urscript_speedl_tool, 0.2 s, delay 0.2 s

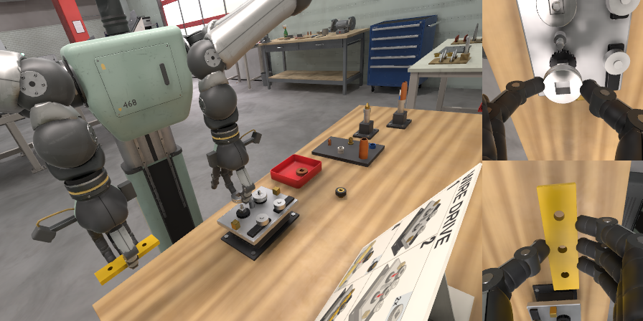R -275 343 348, 0 100 0, -71 0 70, 24, tips 0 -21 145, 23 20 146, 0 20 146, -23 20 146. L -70 367 531, 0 100 1, 59 0 -81, 32, tips 0 26 144, 23 -87 141, 0 -24 146, -23 -83 143. Base. Camera 497, -8 46 88, 99 17 0

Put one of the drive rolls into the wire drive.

speedl(in_tool([0.000, 0.000, 0.000, 0.00, 0.00, 0.00]), a=5) # right
rq_move(237) # right
set_thumb([0.000, 0.000, 0.000]) # right
set_index([0.000, 0.000, 0.000]) # right
set_middle([0.000, 0.000, 0.000]) # right
set_ring([0.000, 0.000, 0.000]) # right
speedl(in_tool([0.001, 0.000, 0.005, 0.00, 0.00, 0.00]), a=5) # left
rq_move(220) # left
set_thumb([0.000, 0.000, 0.000]) # left
set_index([0.000, 0.000, 0.000]) # left
set_middle([0.000, 0.000, 0.000]) # left
set_ring([0.000, 0.000, 0.000]) # left
set_base([0.000, 0.000, 0.00])
